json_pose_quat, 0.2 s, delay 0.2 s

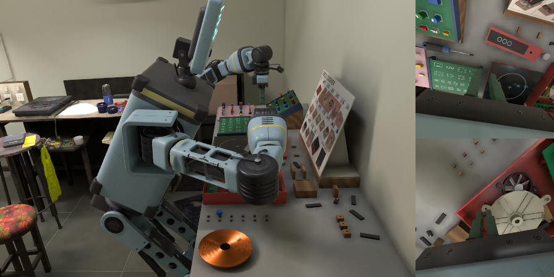R 388 -130 85, -1 0 -100, -90 44 1, 8. L 409 383 195, -1 0 -100, -1 -100 0, 21. Base. Camera 323 -1150 673, -11 91 -39, 99 9 -7
{"right": {"position": [0.388, -0.130, 0.085], "rotation": [0.005, 0.529, -0.849, 0.000], "gripper": 0.008}, "left": {"position": [0.409, 0.383, 0.195], "rotation": [0.001, 1.000, -0.004, -0.003], "gripper": 0.021}, "base": [0.000, 0.000, 0.000]}

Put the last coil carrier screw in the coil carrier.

{"right": {"position": [0.385, -0.128, 0.079], "rotation": [0.002, 0.547, -0.837, -0.005], "gripper": 0.000}}
